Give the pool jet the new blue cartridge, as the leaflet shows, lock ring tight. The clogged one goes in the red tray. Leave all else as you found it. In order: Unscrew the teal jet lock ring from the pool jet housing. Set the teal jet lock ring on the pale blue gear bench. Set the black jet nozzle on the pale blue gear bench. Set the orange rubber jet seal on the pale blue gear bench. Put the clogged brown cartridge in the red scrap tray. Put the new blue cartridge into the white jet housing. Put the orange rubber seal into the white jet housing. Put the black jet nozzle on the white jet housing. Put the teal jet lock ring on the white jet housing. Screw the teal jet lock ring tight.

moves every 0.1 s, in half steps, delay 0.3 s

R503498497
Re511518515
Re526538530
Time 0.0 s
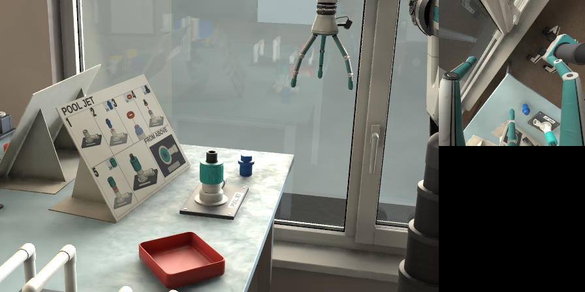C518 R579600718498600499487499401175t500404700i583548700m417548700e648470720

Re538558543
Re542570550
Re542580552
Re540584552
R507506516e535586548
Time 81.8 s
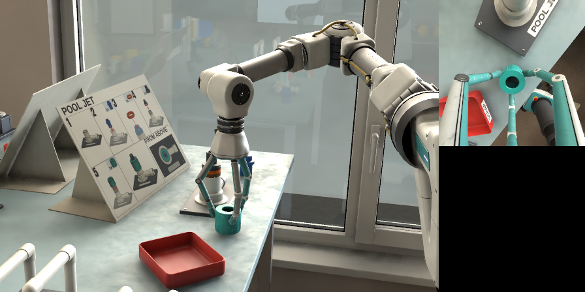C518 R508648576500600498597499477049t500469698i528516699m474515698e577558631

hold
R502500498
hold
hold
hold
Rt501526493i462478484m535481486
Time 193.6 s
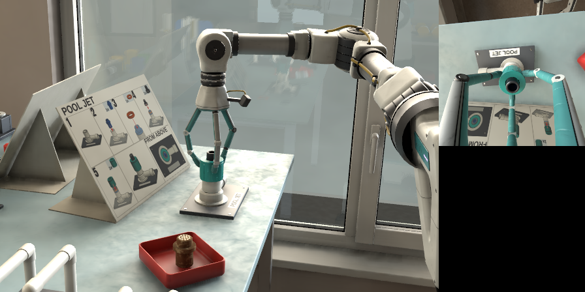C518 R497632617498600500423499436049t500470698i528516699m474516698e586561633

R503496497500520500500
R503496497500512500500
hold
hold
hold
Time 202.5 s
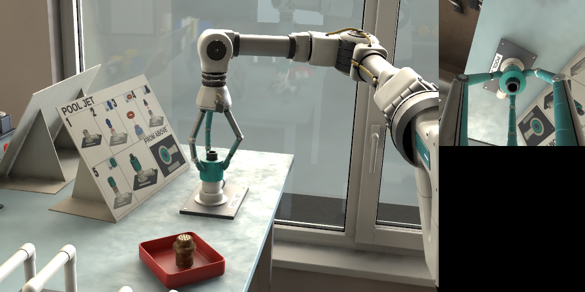C518 R499632617500600502407499537050t500470698i530516699m474517698e586563634

R500496498500552500500
R500496498500552500500
R501496496500552500500e498508502
R501496496500552500500
R501496496500554500500
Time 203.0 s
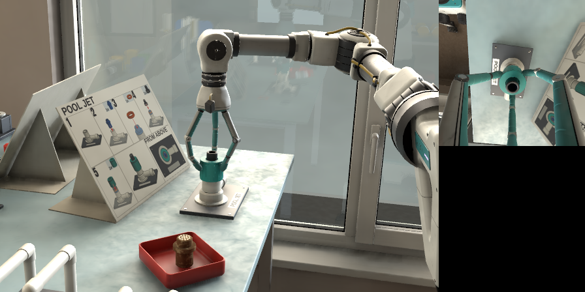C518 R499632617500600502422499562050t500470698i529516699m474516698e586563634

R501496496500554500500
R500496498500552500500
R500496498500552500500
R500496498500552500500i451474478m545473479
R500496498500552500500
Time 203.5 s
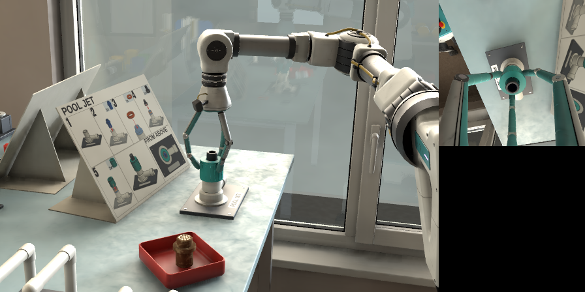C518 R499632616501600502449499586050t500470698i529516699m473516699e586564634

R500496498500552500500
R500496498500552500500
R500496498500554500500
R500496498500554500500
R500496498500554500500
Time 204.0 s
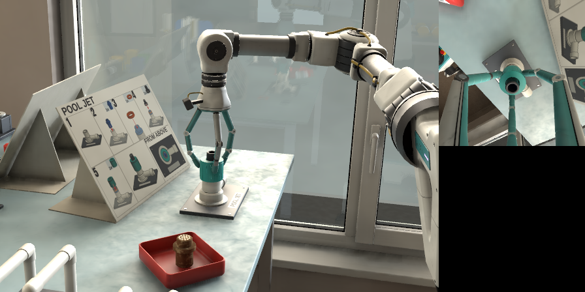C518 R499632616501600501486499599050t500470698i529516699m473516699e586563634

R500498500500552500500
R502496500500552500500e498508502
R502496500498552500500
R502496500498552500500
R502496500500554500500
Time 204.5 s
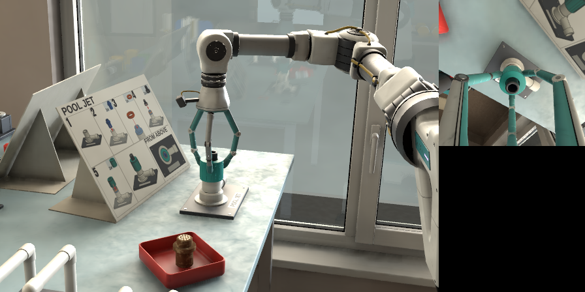C518 R499632615502600501522499598050t500470698i528516699m473516699e586562633

R502498500500554500500
R502498500500552500500
R502498500500552500500
R502498500500552500500
R502498500500554500500
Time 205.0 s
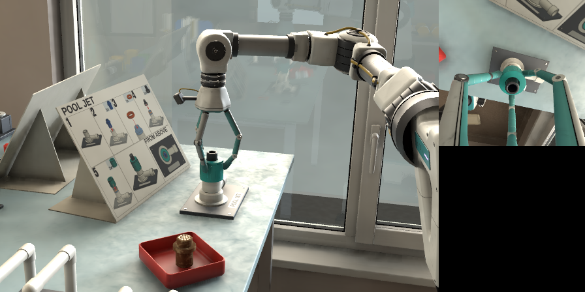C518 R499632615502600500552499585050t500470698i528516699m473516699e586563633

R502498500500554500500
R502498500500554500500
R502498500500552500500
R502498500500552500500
R502498500500552500500
